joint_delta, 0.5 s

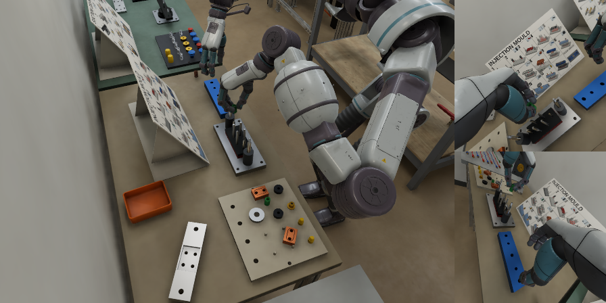R joints 108 60 -79 126 80 -59 12, 612 -124 140, 1 -1 -100, 58 82 0, 71, tips 21 12 153, 34 103 155, 9 104 155. L joints 85 51 -47 138 50 -103 65, 588 161 181, 1 -1 -100, -100 1 -1, 5, tips 21 -46 152, 34 -71 154, 9 -71 154. Torso joints 427. Base. Camera 755 941 885, -12 -64 -76, -98 18 0

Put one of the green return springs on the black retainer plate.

R499501500500501502499501t500500500i500500500m500500500 L470470442498419492546495t501485495i498507497m499508497 B500500500
